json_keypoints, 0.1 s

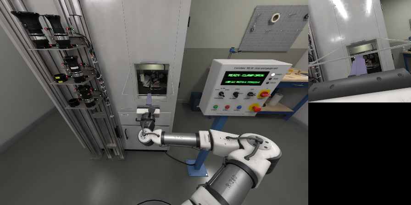R 748 26 324, 93 -2 37, -2 -100 -1, 0. Base. Head 0 34. Camera 259 0 617, 82 0 -57, 0 -100 0
{"arm": {"points": [636.4, 28.8, 279.7, 748.3, 36.4, 323.7, 747.9, 16.4, 323.5]}, "base": [0.0, 0.0, 0.000], "head": [0.000, 0.602]}

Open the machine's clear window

{"arm": {"points": [619.7, 29.8, 344.5, 734.9, 37.6, 378.6, 734.6, 17.2, 378.5]}, "base": [0.0, 0.1, 0.000]}
